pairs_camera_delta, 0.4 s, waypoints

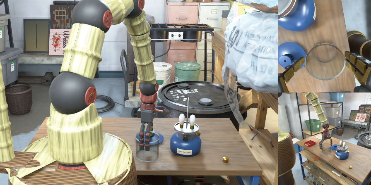R 39 233 1492, -1 94 35, -22 34 -92, 132. Camera 810, 1 -94 -35

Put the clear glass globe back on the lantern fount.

position x=+0 y=+0 z=+1 rotation rx=+0.2 ry=-0.7 rz=-0.5 grip=-29
